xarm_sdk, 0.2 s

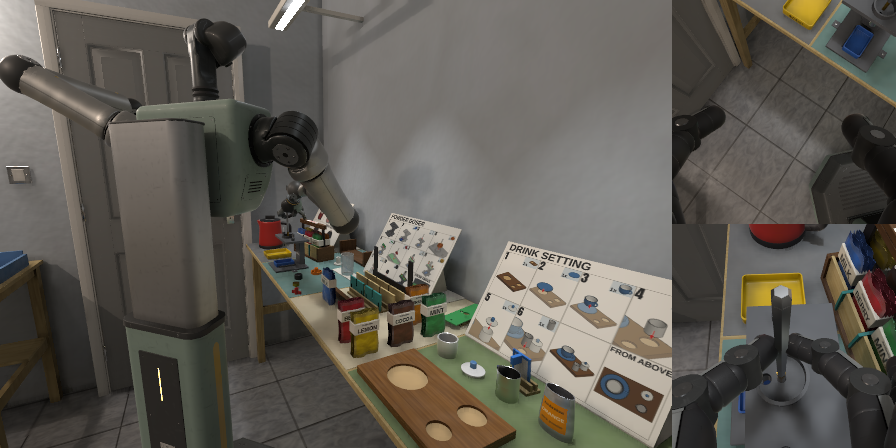R 669 99 1050, 62 51 -59, 68 -73 8, 2, tips 0 -13 144, 23 79 145, 0 7 146, -23 79 145. L 413 421 1251, 62 -16 -77, -26 -97 0, 77, tips 0 48 145, 23 -102 129, 0 -46 146, -23 -102 129. Base. Camera -671 -604 1296, 93 32 -19, 33 -95 -1
right.set_servo_cartesian([668.7, 99.4, 1050.0, 172.1, -53.3, 49.5])
right.set_gripper_position(15)
right.move_thumb(0.0, -12.6, 143.6)
right.move_index(23.0, 78.6, 145.2)
right.move_middle(0.0, 7.4, 146.0)
right.move_ring(-23.0, 78.6, 145.2)
left.set_servo_cartesian([413.1, 420.5, 1251.3, -179.9, -39.8, -15.1])
left.set_gripper_position(519)
left.move_thumb(0.0, 48.3, 144.6)
left.move_index(23.0, -102.5, 129.2)
left.move_middle(0.0, -46.4, 146.2)
left.move_ring(-23.0, -102.4, 129.1)
base.move(0.0, 0.0, 0.0)

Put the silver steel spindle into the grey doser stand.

right.set_servo_cartesian([668.3, 99.1, 1047.8, 172.1, -53.4, 49.4])
right.set_gripper_position(0)
right.move_thumb(0.0, -0.4, 138.0)
right.move_index(23.0, 78.5, 145.2)
right.move_middle(0.0, -13.1, 134.9)
right.move_ring(-23.0, 78.5, 145.2)
left.set_servo_cartesian([412.9, 420.5, 1251.3, -179.9, -39.8, -15.1])
left.set_gripper_position(523)
left.move_thumb(0.0, 48.6, 144.6)
left.move_index(23.0, -101.9, 129.4)
left.move_middle(0.0, -46.8, 146.2)
left.move_ring(-23.0, -101.7, 129.7)
base.move(0.0, 0.3, 0.0)
